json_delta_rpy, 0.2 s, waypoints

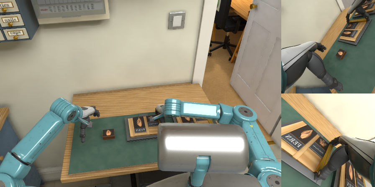R 583 -18 924, 2 2 -100, 100 1 2, 96, tips 16 -18 120, 21 112 121, 4 111 123. L 502 303 1034, 0 0 -100, -93 37 0, 96, tips 15 25 116, 21 -118 117, 5 -119 117. Camera -155 171 1729, 77 -10 -63, -15 -99 -3

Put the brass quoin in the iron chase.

{"right": {"position": {"x": 0.2, "y": 2.1, "z": 0.0}, "rotation": {"roll": 0.1, "pitch": 0.3, "yaw": 0.6}, "thumb": {"thumb_x": 0.0, "thumb_y": 24.9, "thumb_z": 5.0}, "index": {"index_x": 0.0, "index_y": -21.7, "index_z": 5.8}, "middle": {"middle_x": 1.0, "middle_y": -11.0, "middle_z": 1.0}}, "left": {"position": {"x": 0.6, "y": 1.0, "z": -1.0}, "rotation": {"roll": 0.0, "pitch": 0.2, "yaw": 0.1}, "thumb": {"thumb_x": 0.0, "thumb_y": 0.1, "thumb_z": 0.0}, "middle": {"middle_x": 0.0, "middle_y": -0.2, "middle_z": -0.5}}}
